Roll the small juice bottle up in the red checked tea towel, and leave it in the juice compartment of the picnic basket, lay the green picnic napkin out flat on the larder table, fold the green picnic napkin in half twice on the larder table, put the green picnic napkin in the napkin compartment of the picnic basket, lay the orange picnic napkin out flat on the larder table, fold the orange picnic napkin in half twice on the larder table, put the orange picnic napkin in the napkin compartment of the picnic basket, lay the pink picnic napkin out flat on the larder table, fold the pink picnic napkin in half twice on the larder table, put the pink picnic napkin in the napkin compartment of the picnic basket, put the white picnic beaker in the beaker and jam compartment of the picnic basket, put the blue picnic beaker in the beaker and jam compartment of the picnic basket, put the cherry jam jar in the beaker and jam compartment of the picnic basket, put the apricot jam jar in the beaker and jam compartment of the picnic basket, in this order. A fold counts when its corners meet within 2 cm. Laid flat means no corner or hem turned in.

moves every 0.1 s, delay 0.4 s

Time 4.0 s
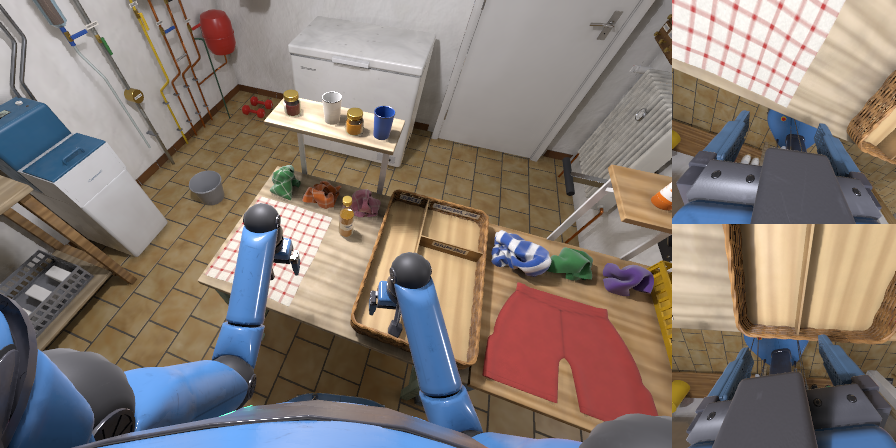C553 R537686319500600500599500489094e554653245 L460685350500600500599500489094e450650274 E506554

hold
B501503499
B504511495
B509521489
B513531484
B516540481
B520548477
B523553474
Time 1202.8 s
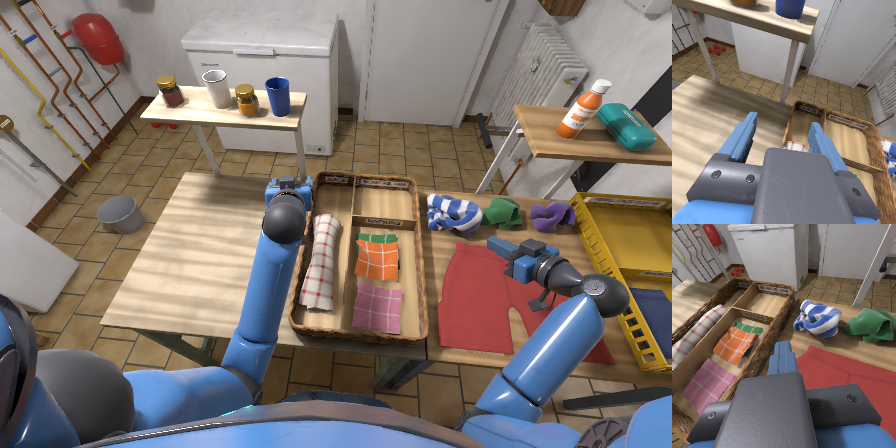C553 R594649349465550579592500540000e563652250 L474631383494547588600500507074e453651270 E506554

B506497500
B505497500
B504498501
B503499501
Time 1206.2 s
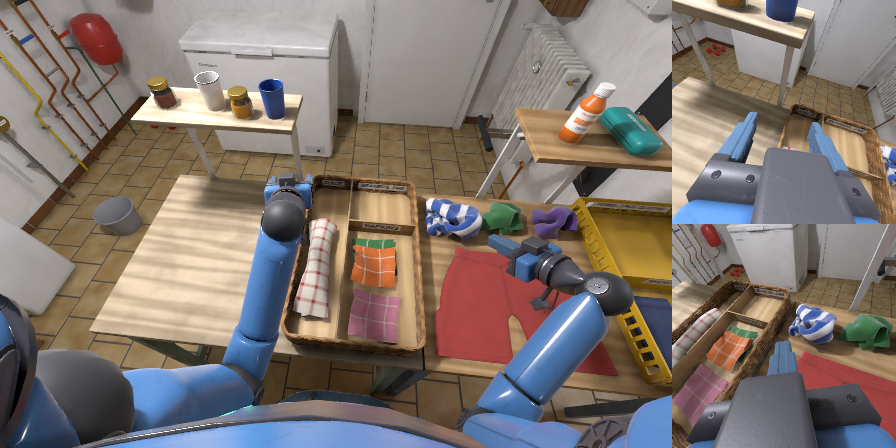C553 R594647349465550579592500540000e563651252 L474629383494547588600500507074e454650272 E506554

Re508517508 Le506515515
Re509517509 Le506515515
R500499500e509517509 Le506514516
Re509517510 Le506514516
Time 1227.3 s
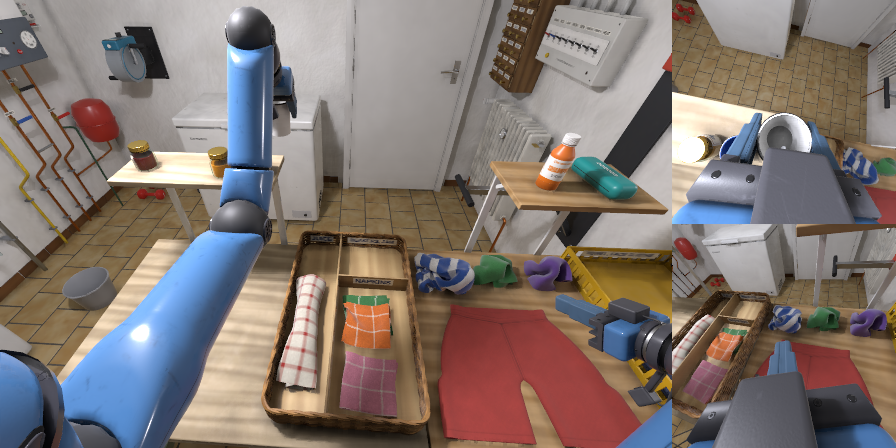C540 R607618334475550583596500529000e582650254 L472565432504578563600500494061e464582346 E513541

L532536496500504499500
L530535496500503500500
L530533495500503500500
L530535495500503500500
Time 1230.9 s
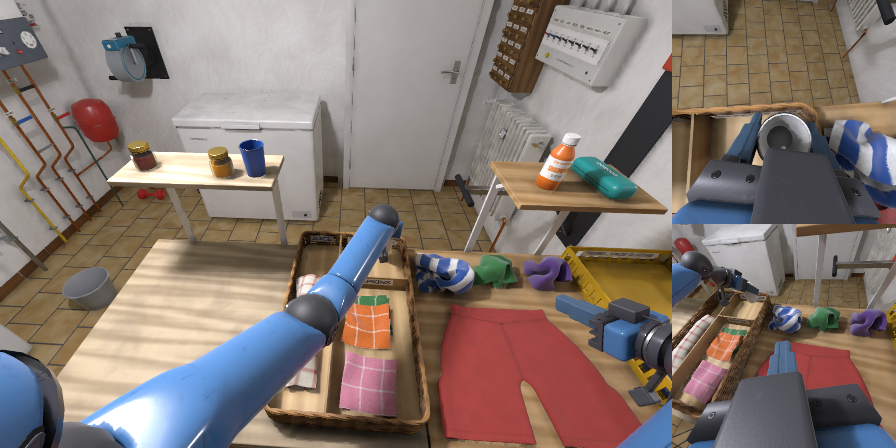C540 R607618334475550583596500529000e582650254 L542662426520578559595500468061e489615323 E513541

L501514500
L500510500
L500507500
L500503500
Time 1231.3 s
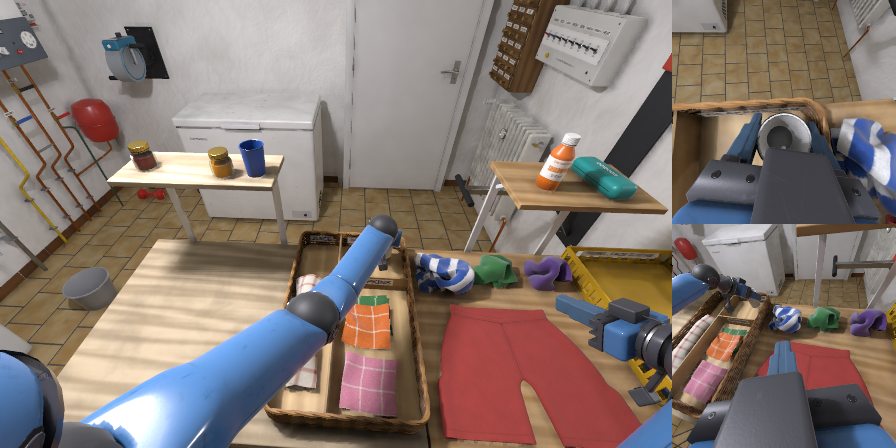C540 R607618334475550583596500529000e582650254 L542669426520578560595500468061e489614323 E513541

L500501499
hold
hold
hold
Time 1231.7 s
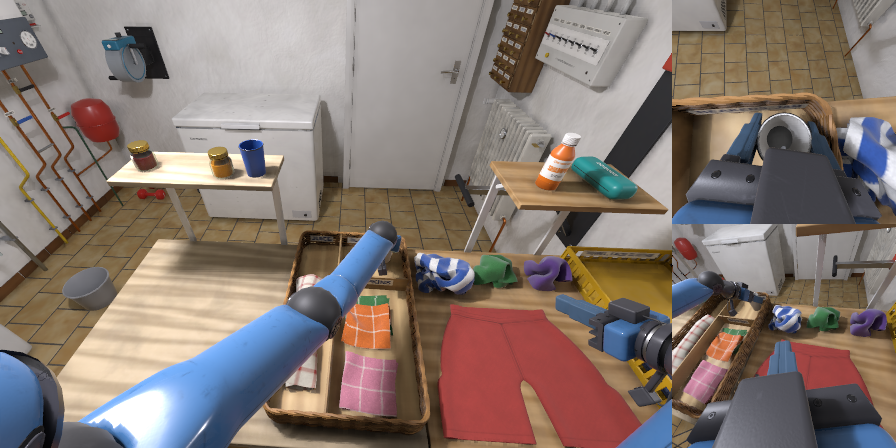C540 R607618334475550583596500529000e582650254 L543673427520577560595500468061e490612324 E513541

hold
L499500500
L499502500
L500503500
L500502500
L500503499
L499504499
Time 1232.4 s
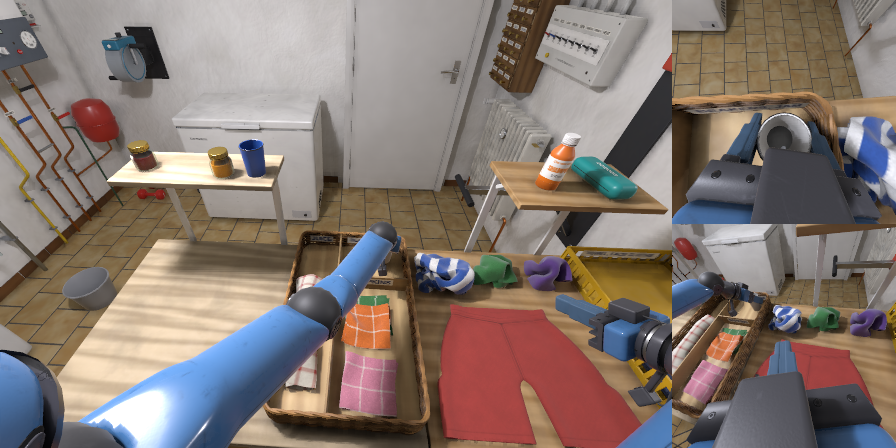C540 R607618334475550583596500529000e582650254 L543673426520577560595500468061e490612324 E513541

L499503500
L500499500
hold
L500500500
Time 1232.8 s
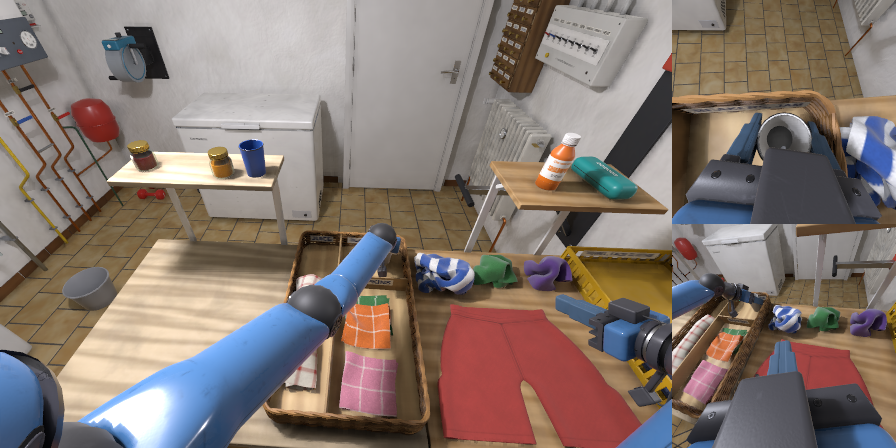C540 R607618334475550583596500529000e582650254 L542675426520577560595500468061e490611325 E513541

hold
hold
hold
L500500500500500500514
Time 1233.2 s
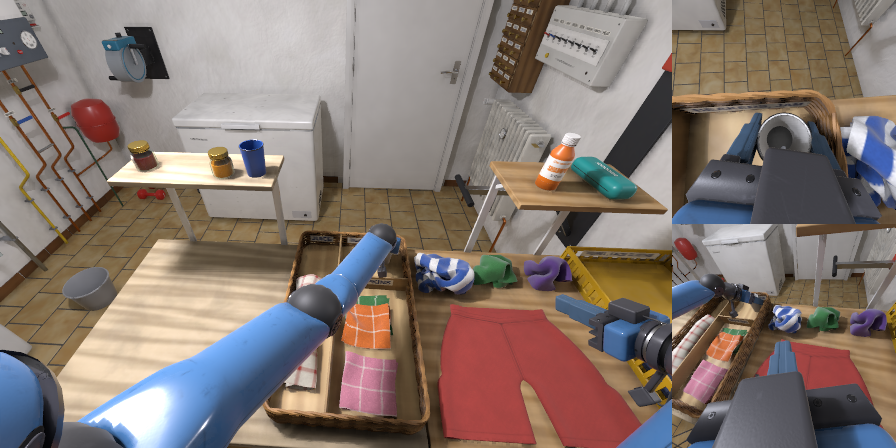C540 R607618334475550583596500529000e582650254 L543675427520577560595500468061e491611325 E513541

L500500500500500500510
hold
hold
hold
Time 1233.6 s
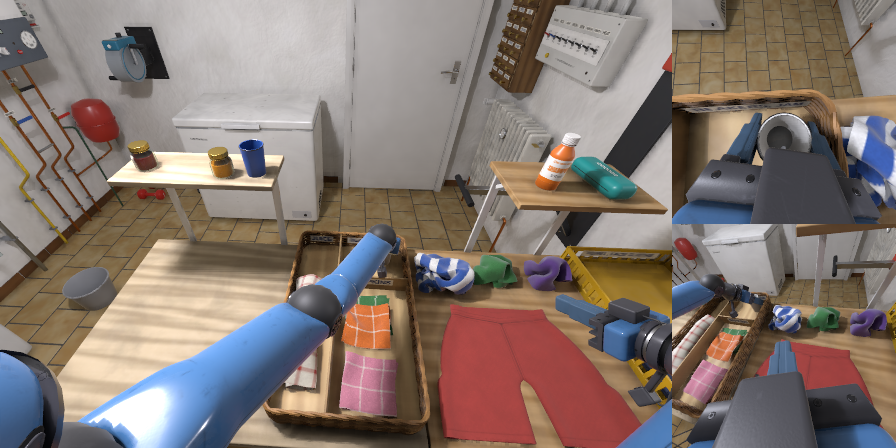C540 R607618334475550583596500529000e582650254 L542675427520577560595500468061e491611325 E513541

hold
hold
hold
L499499500
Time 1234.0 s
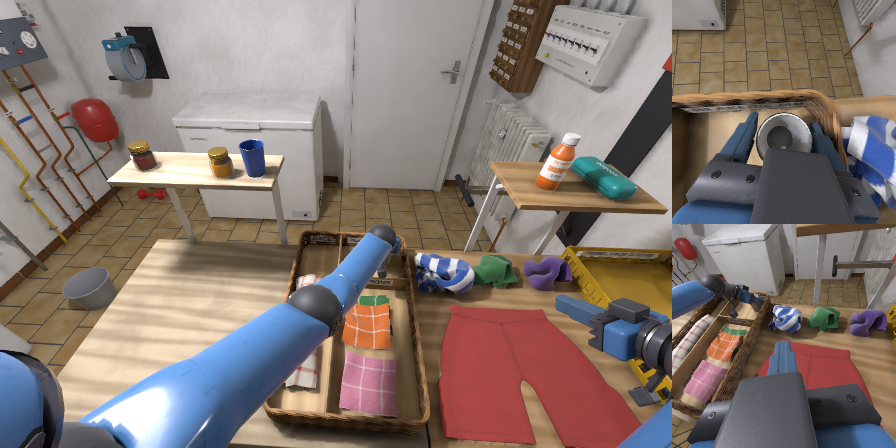C540 R607618334475550583596500529000e582650254 L542675426520577560595500468071e491611325 E513541

L499498499
L499496497
L499493495
L498490493
L497488491
L496487490
L496487490
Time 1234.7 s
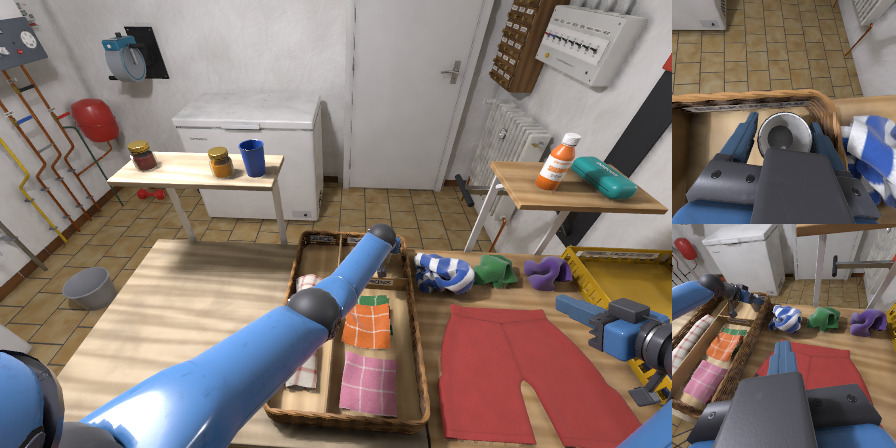C540 R607618334475550583596500529000e582650254 L542674426520577560595500468071e490613324 E513541

L496485490
L495483490
L491479491501500500500
L488476492502500499500
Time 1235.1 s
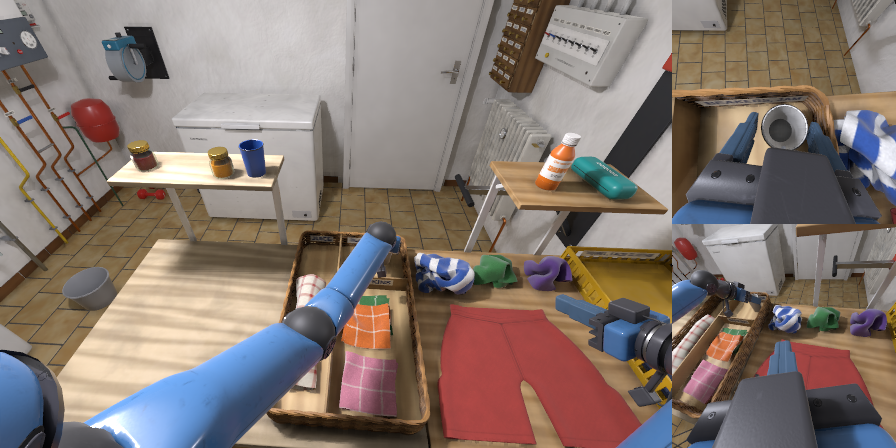C540 R607618334475550583596500529000e582650254 L541669422520577560595500468071e487621319 E513541

L485470492503500499500
L484466492503500499500
L482465493503499499500
L480464494504499499500
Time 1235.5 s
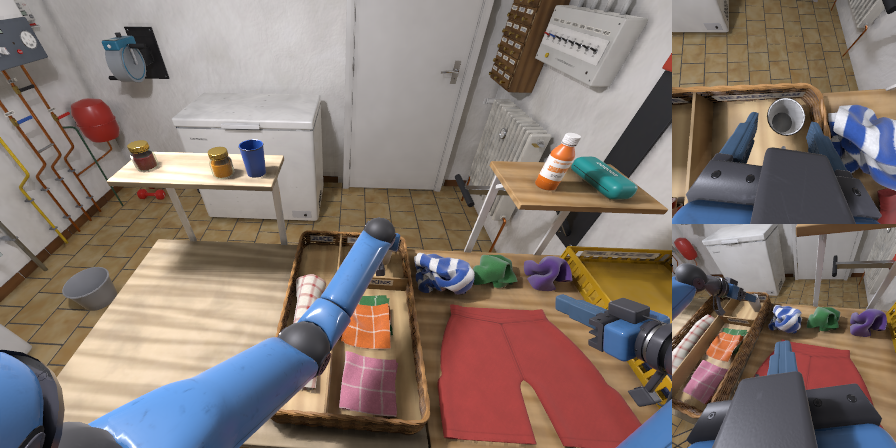C540 R607618334475550583596500529000e581650254 L538662418520577560595500468071e485627315 E513541

L477464494505500499500
L474463493506500498500
L471464493506500498500
L469463493507501498500
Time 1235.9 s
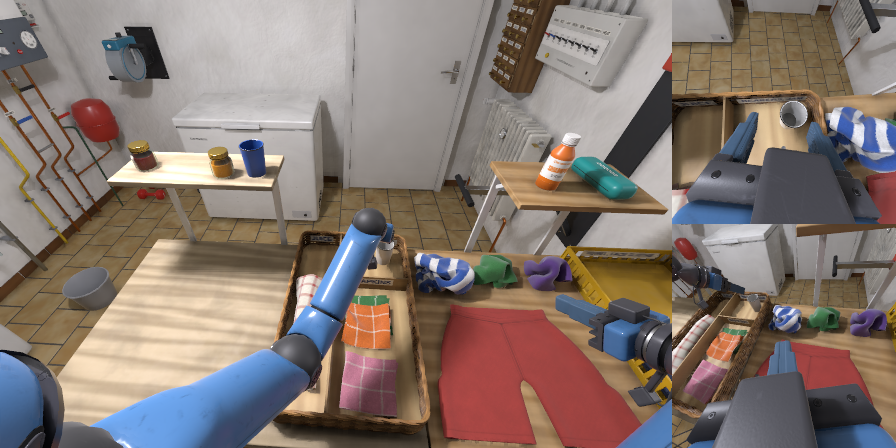C540 R607618334475550583596500529000e582650254 L531647414522574564595500468071e481631311 E513541

L468464492507501498500
L468464492507500498500
L469466493507500497500
L470467493507500497500
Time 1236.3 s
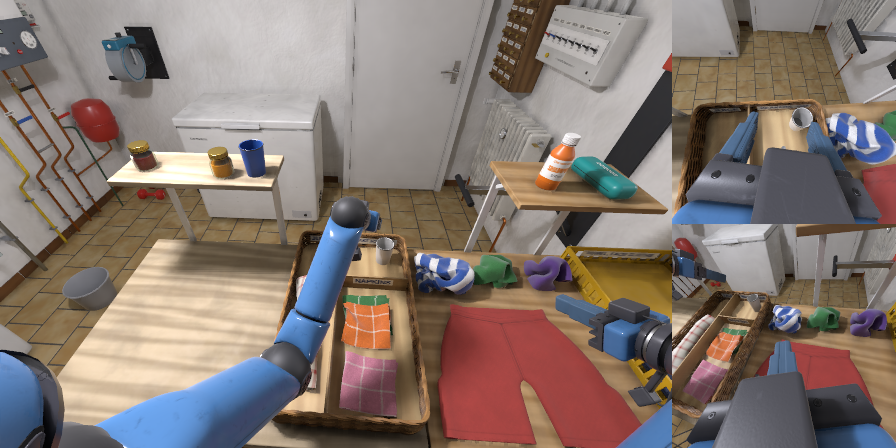C540 R607618334475550583596500529000e582650254 L520631411524567570595500468071e476635310 E513541

L470466493507500498500
L469464492507500498500
L468463492507500498500
L467464492506501498500
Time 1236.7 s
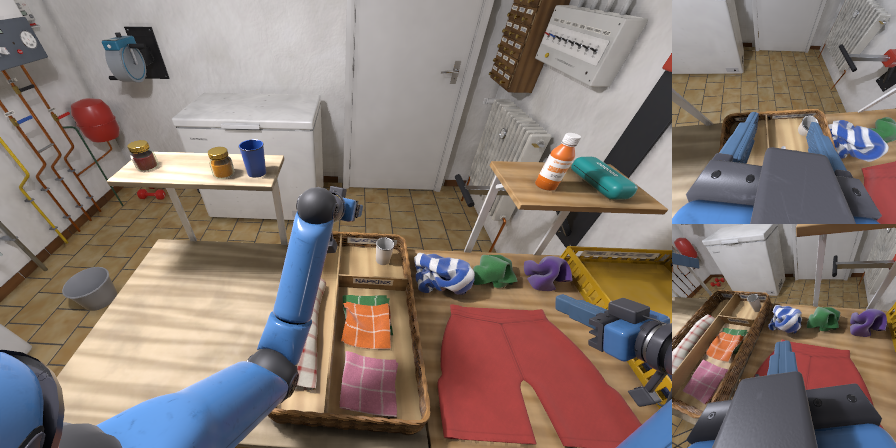C540 R607618334475550583596500529000e582650254 L504613407528557578594499467071e468638309 E513541

L467469494504502498500
L467474496503502499500
L468476497502502500500
L468478498501503500500
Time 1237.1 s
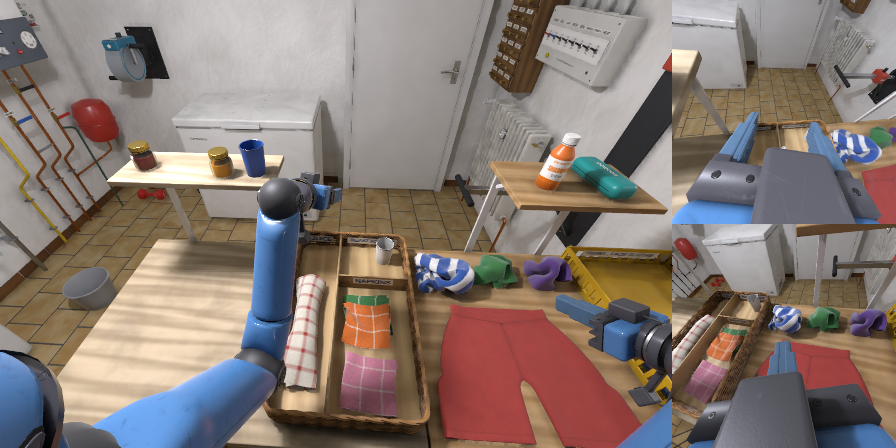C540 R607618334475550583596500529000e582650254 L492599404529548583594500467071e464637311 E513541

L468479498500503500500
L468479499499503500500
L470479500499503500500
L471480501499503500500
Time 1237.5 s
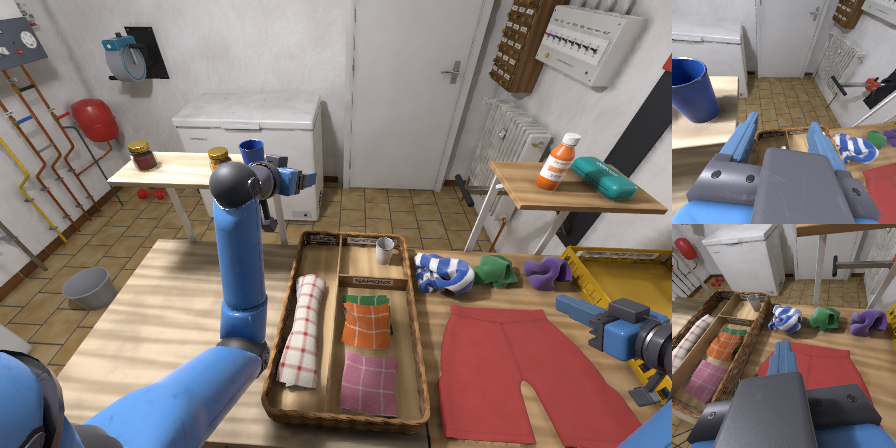C540 R607618334475550583596500529000e582650254 L475586402533543584593500463071e453632319 E513541

L474484503498503501500
L476488506497503502500
L479493510496503502500
L482496512495502502500
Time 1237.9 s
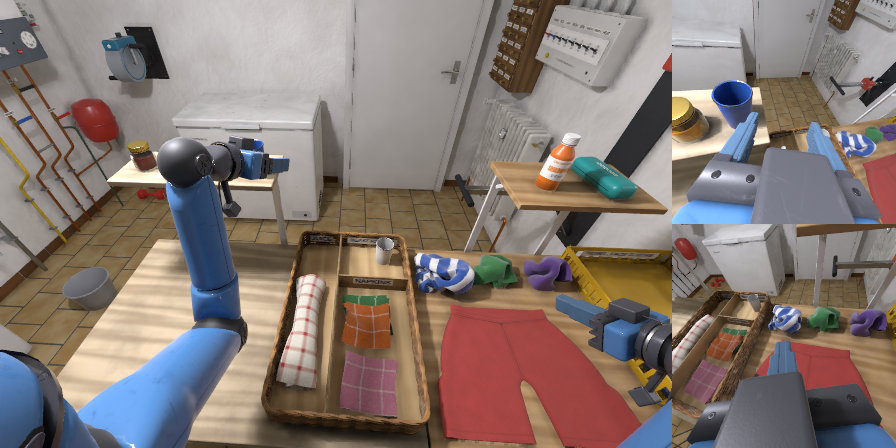C540 R607618334475550583596500529000e582650254 L463578401537544582591500459071e444626324 E513541

L483497512495502503500
L484497512495502503500
L487498509496501502500
L490499506497500501500
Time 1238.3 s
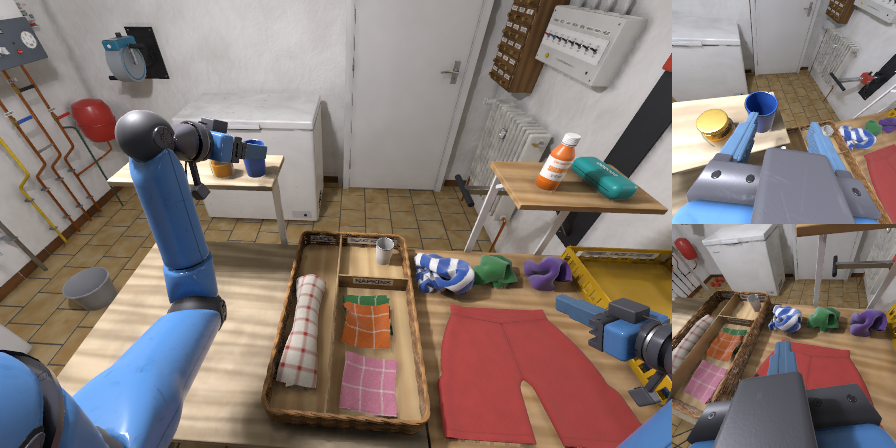C540 R607618334475550583596500529000e582650254 L452572404539549578589500455071e435618330 E513541

L495499503498500501500
L498499501
hold
hold
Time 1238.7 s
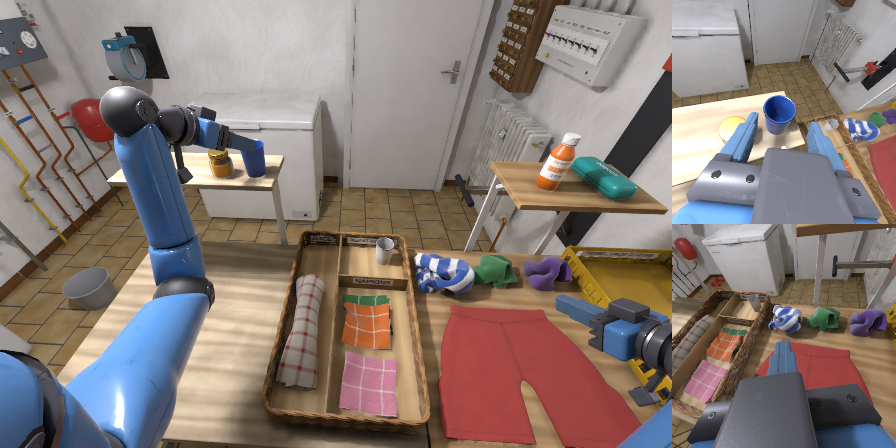C540 R607618334475550583596500529000e582650254 L445571409540556573588500452071e431611334 E513541

hold
L500500500
L501502502499501501500
L502504505498501501500
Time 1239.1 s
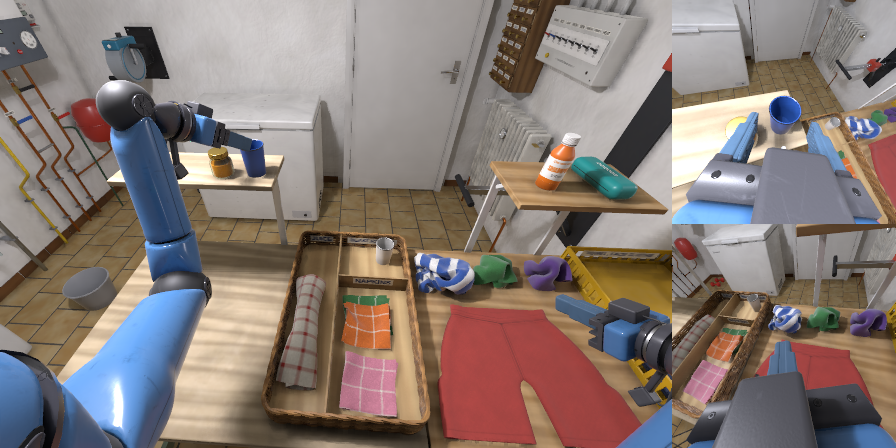C540 R607618334475550583596500529000e582650254 L444571411539557572588500452071e430609334 E513541

L504506507497501501500
L505508509496502502500
L505510509496502503500
L505511509496502503500
L505510510496502503500
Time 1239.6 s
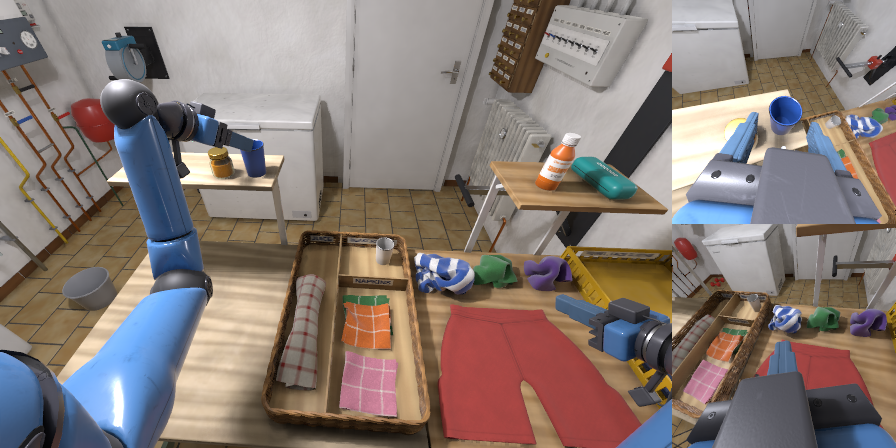C540 R607618334475550583596500529000e582650254 L444572412539559570587500451071e430609335 E513541

L504510511495501503500
L504509509496500502500
L504508506497500502500
L503507506496500502500
